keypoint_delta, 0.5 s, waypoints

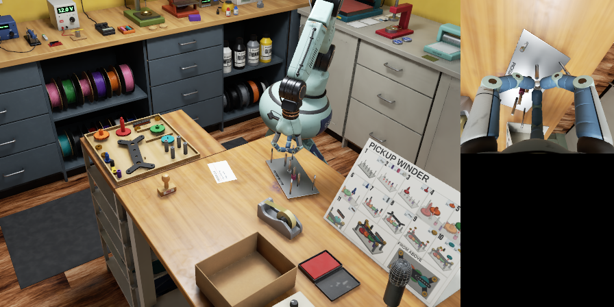R 218 944 1411, 0 100 0, 97 0 26, 11, tips 0 -13 132, 12 6 132, -12 6 132. Base. Camera 1824, 0 56 83, 100 -1 0

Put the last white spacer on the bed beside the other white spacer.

R499504501512500502491500496t500502499i496498497m504499498
